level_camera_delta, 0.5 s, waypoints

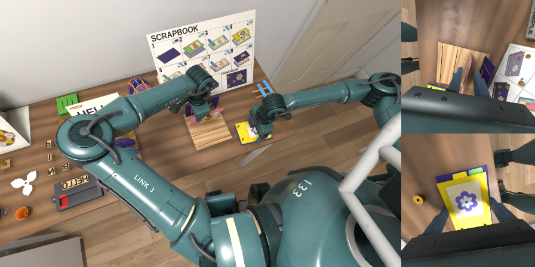R 255 719 302, 0 100 0, 24 0 -97, 93. L 11 621 317, 0 100 0, -36 0 93, 26. Base. Camera 1596, 4 93 36, 100 -4 0

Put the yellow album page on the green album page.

R500500500500500500487 L500523498500501500500 B501500499
